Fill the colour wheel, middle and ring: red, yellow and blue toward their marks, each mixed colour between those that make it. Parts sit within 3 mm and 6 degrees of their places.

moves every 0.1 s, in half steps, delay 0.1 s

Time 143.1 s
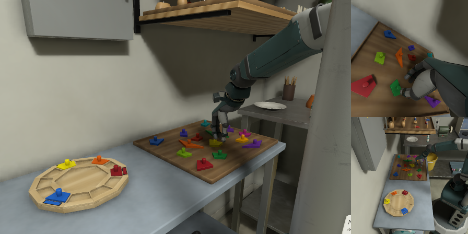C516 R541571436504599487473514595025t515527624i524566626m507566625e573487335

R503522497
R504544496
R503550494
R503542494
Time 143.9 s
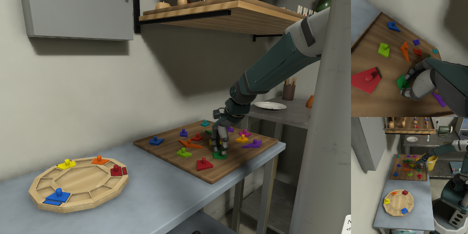C516 R541584434504599487473514595025t515527624i524566626m507566625e572487339

R500500500
Rt500505500i500494500m500495500
hold
R499500501t500505500i500494500m500495500
Rt500505500i500494500m500495500
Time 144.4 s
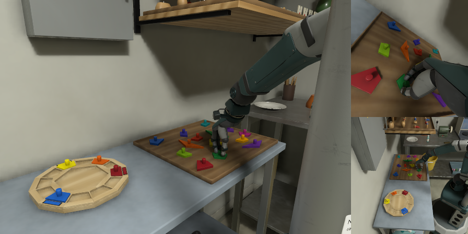C516 R541584434504599487473514595016t515531624i524561626m507562625e572487339

Rt500504500i500494500m500495500
Rt500504500i500493500m500495500
Rt500501500i500496500m500495500
Ri499499499m500497500
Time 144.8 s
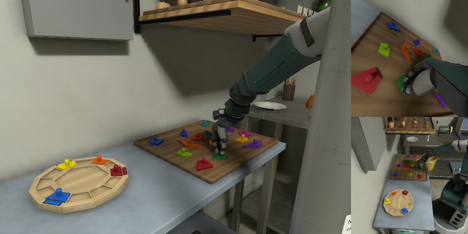C516 R541584434504599487473514595007t515534625i524556626m507557626e572487339

Rt500506498i499496498m500499499
hold
hold
Ri499497499
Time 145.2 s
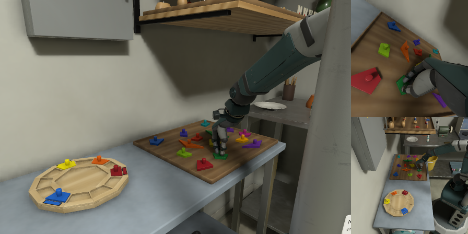C516 R541584434504599487473514595006t515535624i524555626m507556625e572487339

Rt501504499m500498499
hold
R501498501
R503490500
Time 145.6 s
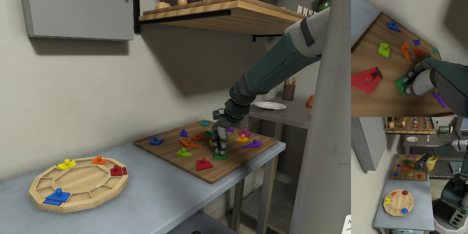C516 R541584434504599487473514595006t515535624i524555626m507556625e572487339

R501482499
R499468499
R499460499
R500458500
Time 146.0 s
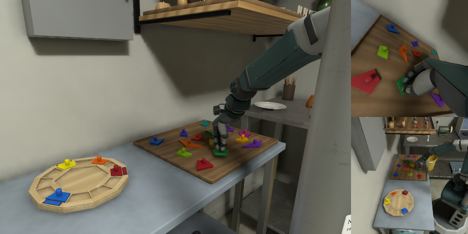C516 R541579434504599487473513595006t515535624i524555626m507556625e572487337

R501462499
R501478499
hold
hold
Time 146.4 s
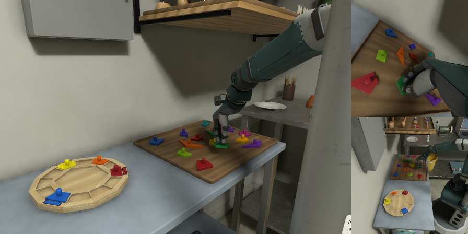C516 R541573434504599487473514595006t515535624i524555626m507556625e573487334

hold
R496492498499498499500
R487484495499492499500
R465484486500480494500
R439488475499466490500
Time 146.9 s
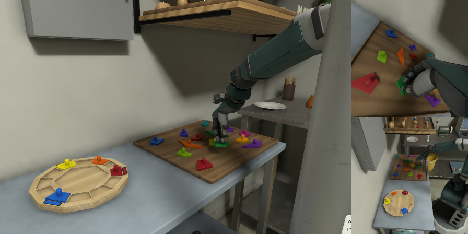C516 R540571433505599487470514594006t515535624i524555626m507556625e573487334

R402490460498446486500
R376492446498432483500
R359496437501422480500
R357502434502418482500
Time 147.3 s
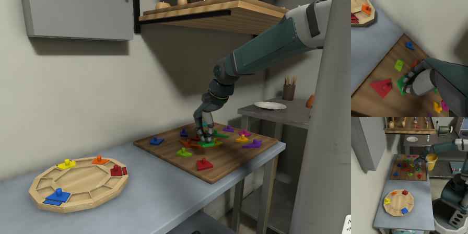C516 R521569425521597491437520575006t515535624i524555626m507556625e572487337

R352506433502418482500
R351508434502420482500
R350504432503422483500
R348500428505424485500
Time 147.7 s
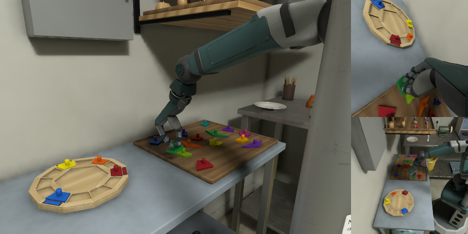C516 R493570414534593509410530531006t515535624i524555626m507556625e562489345

R347498424505426485500
R344498424506426486500
R348500428506430486500
R357500431508432488500
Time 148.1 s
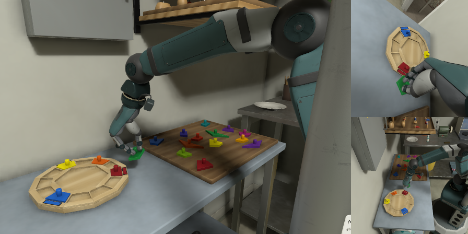C516 R467569403535589529409539490006t515535624i524555626m507556625e549492350

R375508436506440489500
R396516441505448490500
R425528455504462493500
R451534471503476497500
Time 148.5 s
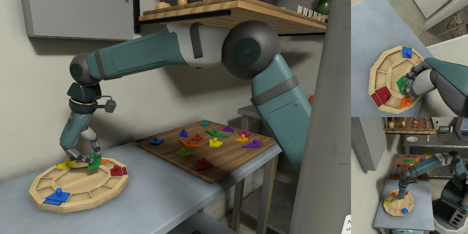C516 R439571391526585547427549452006t515535624i524555626m507556625e527503352

R476530486
R492524494
R499520499
R500520500
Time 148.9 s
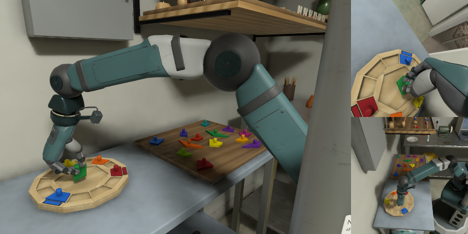C516 R435576388523584549431550448006t515535624i524555626m507556625e524505352

R503520509
R508520517500502500500
R511520520500504500500
R509520516500504500500t501505499i500499500m499498499
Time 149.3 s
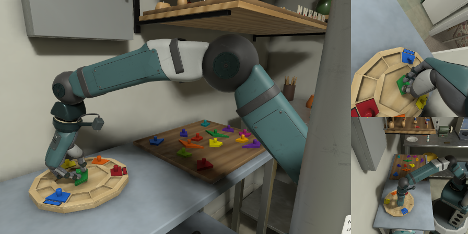C516 R436580390523584549430550449007t515534625i524554625m507556625e524505353

R505516512
hold
hold
R501500504t500505498
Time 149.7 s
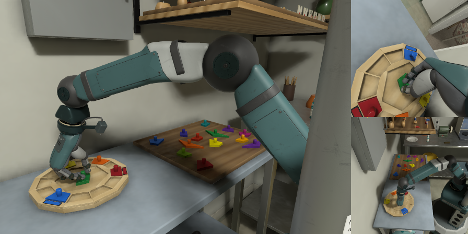C516 R436582392524584549429549450007t516532625i524552625m506556625e524506353

R501496504t500502500i500501500m500499500
R501492504t500499500i500501500m500501500
R501488501t500496500i500503500m500503500
R501480499500502500500t500495500i500505500m500505500
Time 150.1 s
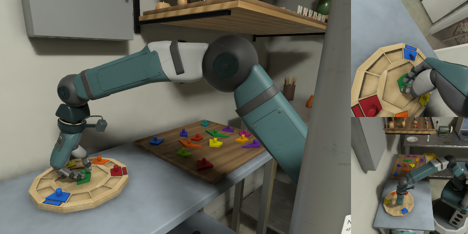C516 R437581392524584549429550450009t516532625i524553625m506557625e524506354

R500474500499504501500t500493499i500512500m500509500
R501472501498512504500t500497499
R503474503497526511500
R501484504494544517500t500501500i500503500
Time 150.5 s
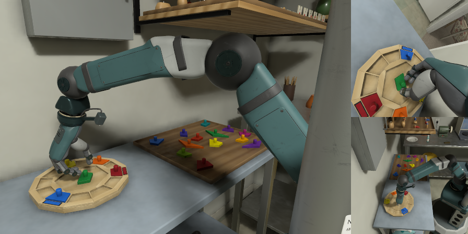C516 R437576392525585546423546456024t516526624i524565625m506566625e526504353

R501492507491556525500
R500498508486566529500
R503496509483570532500
R503498506480570535500
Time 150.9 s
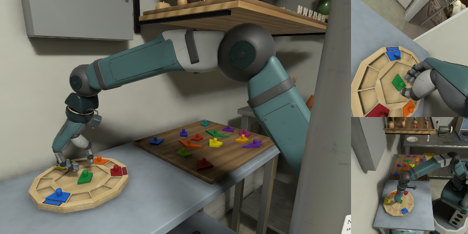C516 R437575393524593526404527492025t516527624i524566625m506567625e532500352

R504500507479568536500
R504498507479562533500
R504498507481552529500
R505498506485536522500
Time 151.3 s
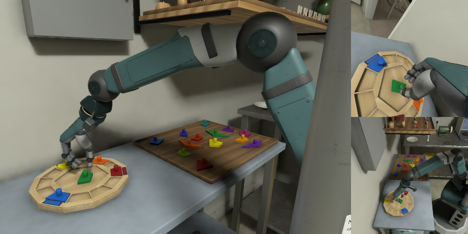C516 R437575393508600504406507532025t516527624i524566625m506567625e538496351

R504500504491524514500
R503500503496510507500
hold
hold
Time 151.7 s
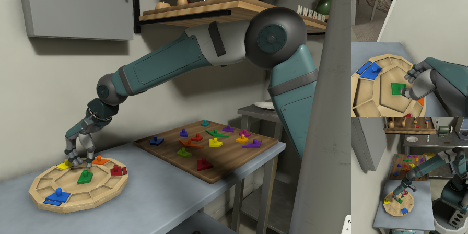C516 R437575394502600499409502542025t516527624i524566625m506567625e541495350

R504516499500500500500
R506532497
R504534499
R503526500
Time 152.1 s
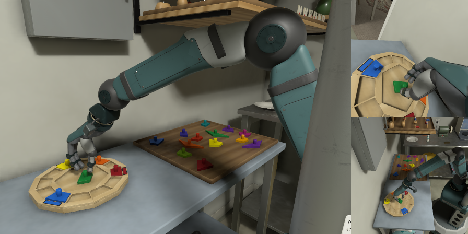C516 R438579394502600499409502542025t516527624i524566625m506567625e540495350

R501514501
hold
R500500500
Rt499505500i500497500m501495500
hold
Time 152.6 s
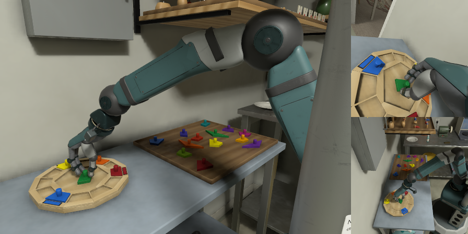C516 R438581394502600499409502542025t516527624i524566625m506567625e539496351

Rt500505500i500497500m500495500
Rt500505500i500497500m500495500
Rt500504500i500497500m500495500
Rt500504500i500496500m500495500
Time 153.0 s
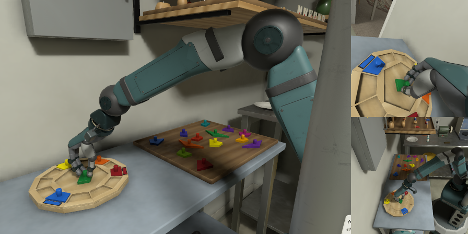C516 R438581394502600499409502542012t515534624i524562625m507560625e539496351

Rt500505500i500496500m500495500
Rt500499500m499500500
Ri500496500m500501499
Rt500499499i500496500
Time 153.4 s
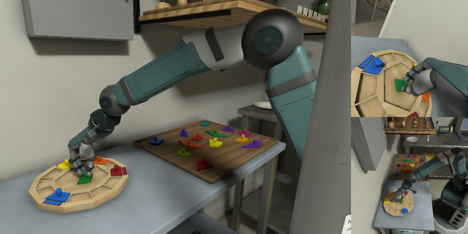C516 R438581394502600499409502542008t515535625i524558625m506557626e539496351

Ri500496501
Rt500504499i499500500m500499500
R500498500t500506499i499500499m500498500
R500492500
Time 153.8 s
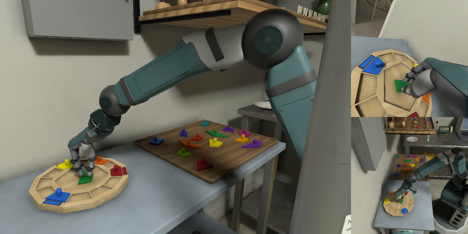C516 R438581394502600499409502542007t515534624i524555626m507558625e539496351

R493484498i500499499
R483478497501498501500t500503499
R458482490503492500500m500497498
R427488483504486502500
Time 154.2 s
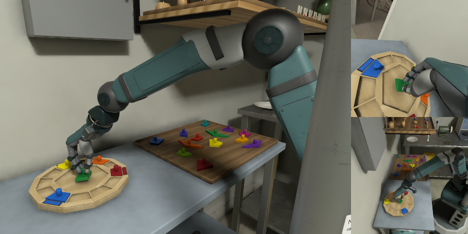C516 R436578393501600500409501541007t515536624i524556625m507558626e538497351

R403496475506484500500
R396502471506482500500
R412504473504484502500
R439506478504490502500
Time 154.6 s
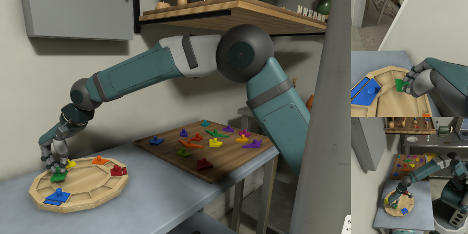C516 R419577389502600503405501531006t515535624i524556625m507558625e527503352

R467502485503494503500
hold
hold
R500500500
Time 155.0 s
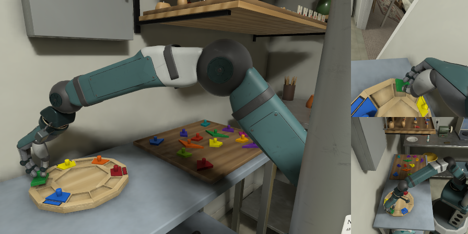C516 R410578386501600505403499526006t515535624i524556625m507558625e521507353

hold
R500504500501496499500
R500508497507490496500
R500512497507488496500
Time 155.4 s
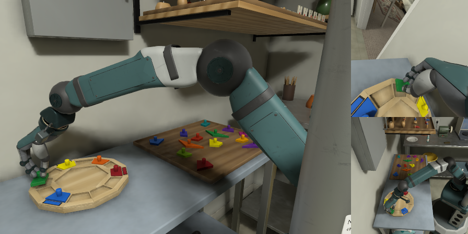C516 R410579386501600506403500524006t515535624i524556625m507558625e521507353

R499514499
R503512500
R506508500
R508504503
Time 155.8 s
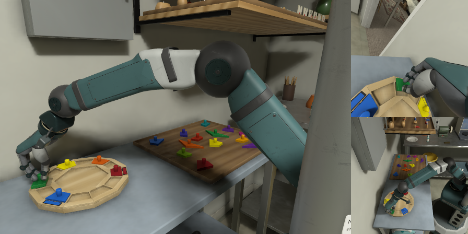C516 R411581386502600509402500520006t515535624i524556625m507557624e520508353

R513504505
R515504505
R514502506500502500500
R508504506
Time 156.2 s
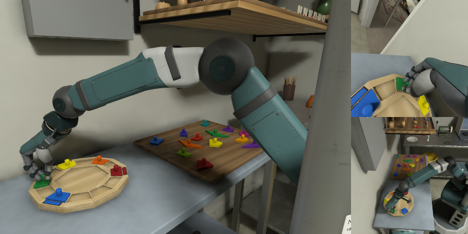C516 R413581387502600509402500521007t515535624i524556625m507557625e522506353

R503506503
R499506501
hold
hold
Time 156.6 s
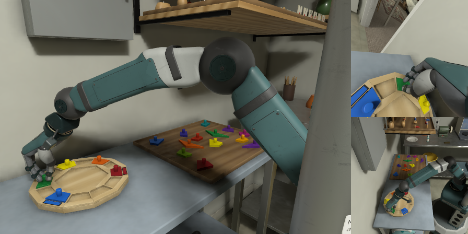C516 R413582387502600509402500521006t515536624i524556625m507558625e522507353

hold
Rt500502500m500499500
Rt500499500i500499500m500499500
Rt500498500i500502500m500502500
Rt500496500i500504500m500504500
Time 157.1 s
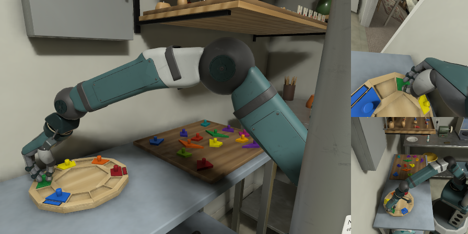C516 R413582387502600509402500521008t515534624i524557625m507558625e522507353

Rt500493500i500509500m500508500
Ri500510500m500507500
hold
R501498499i500503500
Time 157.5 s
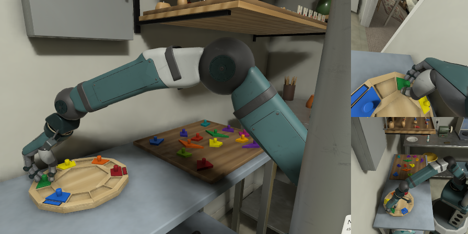C516 R413582387502600509402500521024t515528624i524567625m507566625e522507353

Ri500499500
R500494500
R501482501
R500464503
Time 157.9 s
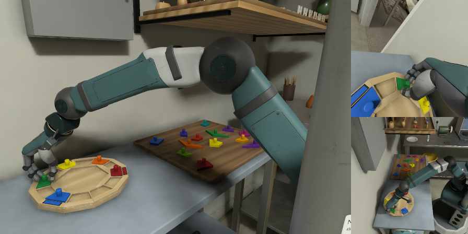C516 R413581387502600509402500521024t515528624i524566625m507567625e522506353

R497450506
R493444510
R494454511
R496476507
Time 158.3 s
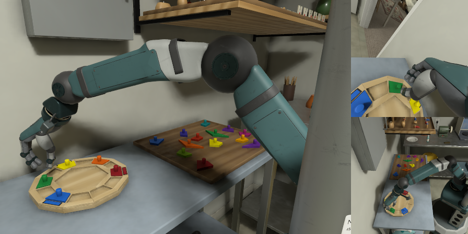C516 R412571389502600509402500521024t515528624i524566625m507567625e523506353

hold
R500500500
hold
hold
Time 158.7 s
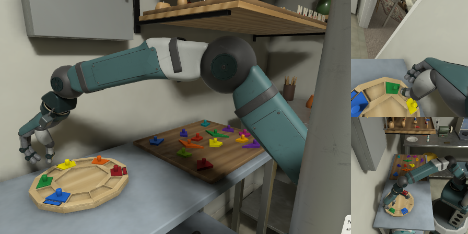C516 R412570389502600509402500521024t515528624i524566625m507567625e523506353

R512500508500502500500
R529500519500506500500
R557500540497512500500
R577500559497518500500
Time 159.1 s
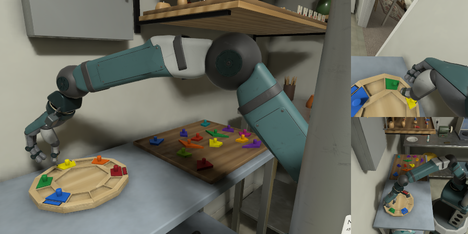C516 R418570393502600509403500525024t515528624i524566625m507567625e527503353

R599498577497522500500
R612498587499524499500
R619500589499526499500
R620502588497528500500
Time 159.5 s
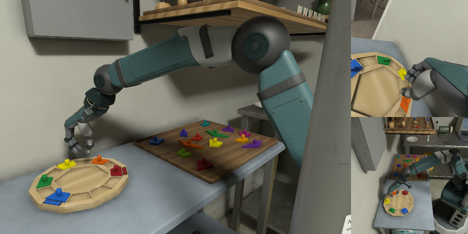C516 R439570409503600506409500541024t515528624i524566625m507567625e540496354

R621500589497530500500
R621500595497530497500
R621500598497530497500
R624502601499532499500
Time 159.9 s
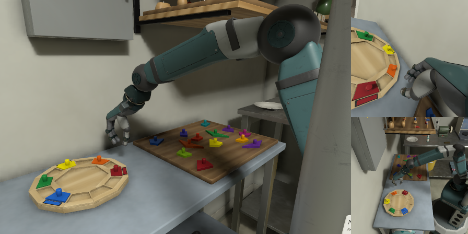C516 R463570426505600504420502559024t515528624i524566625m507567625e550493355

R628502599499534499500
R630502598499534499500
R627500595497534500500
R623498593499534501500
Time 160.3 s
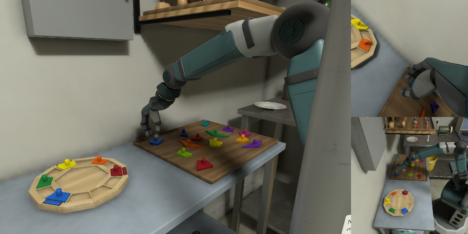C516 R487570445505600501436503577024t515528624i524566625m507567625e557492357

R623496593500532500500
R627494598499532499500
R627498601499532499500
R624504598499532501500
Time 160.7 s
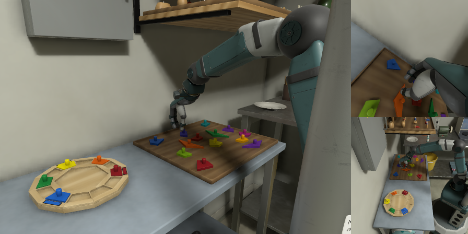C516 R511570463504600498455504589024t515528624i524566625m507567625e560493363

R624506598499532501500
R627502595499530501500
R627498589500528500500
R626496585500528500500
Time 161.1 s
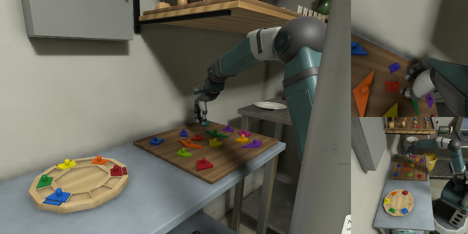C516 R531570479503600496473505596024t515528624i524566625m507567625e563495370

R626496591500528500500
R623502596499526501500
R607506586500522500500
R590506567500516500500
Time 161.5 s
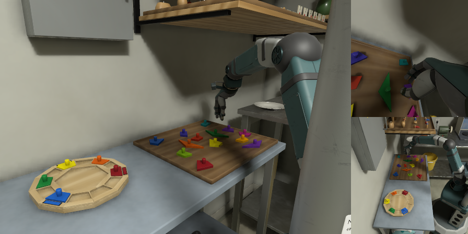C516 R557570499501600494493506600024t515528624i524566625m507567625e569504386

R559504540501510499500
R533504521
R514502509503502500500
hold
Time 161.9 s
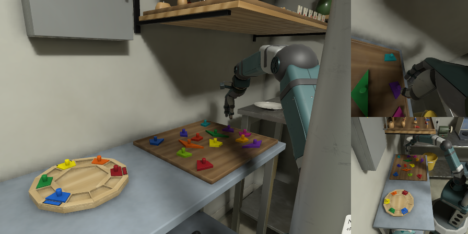C516 R565571505500600495497505600024t515528624i524566625m507567625e572508391

hold
R501500499500500500500
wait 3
R499500499
hold
hold
